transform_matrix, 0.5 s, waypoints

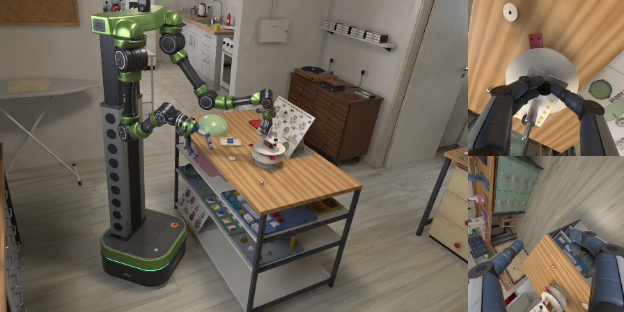R 505 -361 327, 62 -12 -78, -78 -1 -62, 72, tips 0 -45 145, 12 44 147, -12 44 147. L 666 292 186, -2 -9 -100, 30 95 -9, 12, tips 0 15 144, 12 -12 145, -12 -16 146. Base. Camera 1009 -1755 1093, -22 86 -47, 95 29 9
right matrix: -0.070 -0.782 0.619 0.505 -0.993 -0.006 -0.120 -0.361 0.098 -0.623 -0.776 0.327; gripper: 0.072; thumb: 0.000 -0.045 0.145; index: 0.012 0.044 0.147; middle: -0.012 0.044 0.147
left matrix: -0.954 0.299 -0.023 0.666 0.300 0.950 -0.088 0.292 -0.004 -0.091 -0.996 0.186; gripper: 0.012; thumb: 0.000 0.015 0.144; index: 0.012 -0.012 0.145; middle: -0.012 -0.016 0.146
base: 0.000 0.000 0.000

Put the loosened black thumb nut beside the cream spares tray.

right matrix: -0.070 -0.782 0.619 0.505 -0.993 -0.006 -0.119 -0.362 0.097 -0.623 -0.776 0.327; gripper: 0.073; middle: -0.012 0.045 0.147
left matrix: -0.995 -0.096 0.007 0.666 -0.097 0.993 -0.072 0.292 0.000 -0.072 -0.997 0.191; gripper: 0.000; thumb: 0.000 -0.002 0.137; index: 0.012 -0.002 0.141; middle: -0.012 -0.001 0.140
base: 0.000 0.000 -0.001
